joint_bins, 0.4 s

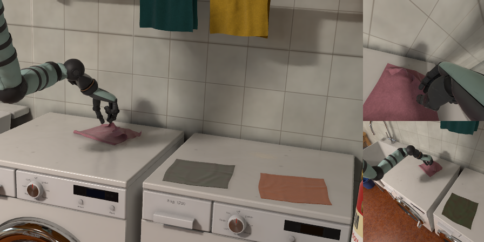R joints -3 18 80 49 -54 -9, 565 -108 65, 7 -5 -100, 77 -64 9, 11, tips 15 34 124, 22 60 126, 5 60 125, -11 40 66, -27 38 60. Torso joints 485. Base. Camera -1183 -929 621, 92 28 -28, 30 -95 5

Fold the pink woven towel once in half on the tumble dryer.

117 135 100 162 147 150 29 128 128 128 128 128 128 128 128 128 128 128 128 128 128 128 128 128 128 128
